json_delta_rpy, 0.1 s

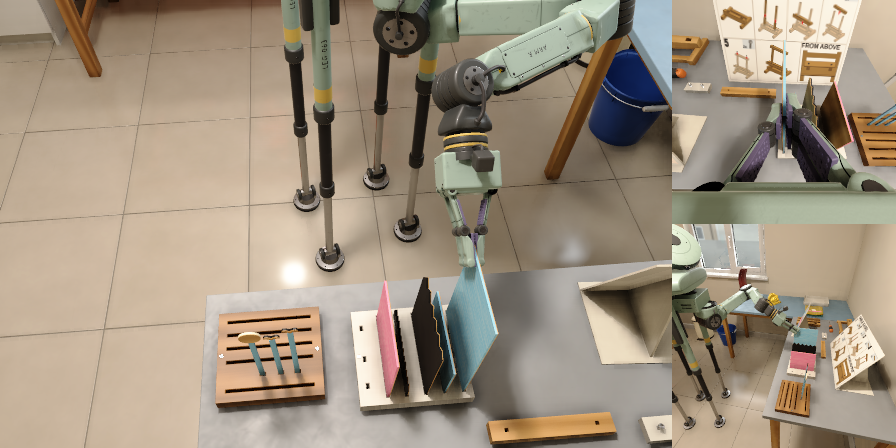R 765 -138 211, 80 -25 -55, -27 -96 5, 3. Base. Camera 1125 -472 924, -55 19 -81, 35 94 -1

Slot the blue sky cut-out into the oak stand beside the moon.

{"arm": {"position": {"x": 0.7, "y": 0.7, "z": 6.9}, "grip": 0.00}}
